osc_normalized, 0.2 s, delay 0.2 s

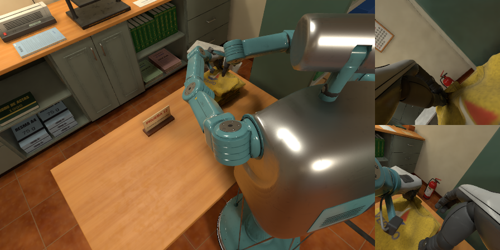R 540 42 213, 23 13 -96, 64 -77 5, 70, tips 15 4 124, 21 89 126, 4 90 125. L 696 18 101, 19 -27 -94, -46 83 -33, 0, tips 12 -40 126, 20 -48 125, 1 -51 126. Base. Camera -209 411 880, 59 -13 -80, -27 -96 -5

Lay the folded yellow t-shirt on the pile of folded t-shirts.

[0.000, 0.000, 0.000, 0.000, 0.000, 0.000, -0.47, 0.000, 0.000, 0.000, 0.000, 0.000, 0.000, 0.000, 0.000, 0.000, 0.018, -0.029, 0.000, -0.054, -0.057, 0.013, 0.32, 0.005, 0.050, -0.004, 0.001, -0.047, -0.003, 0.014, -0.034, -0.007, 0.000, 0.000, 0.000]
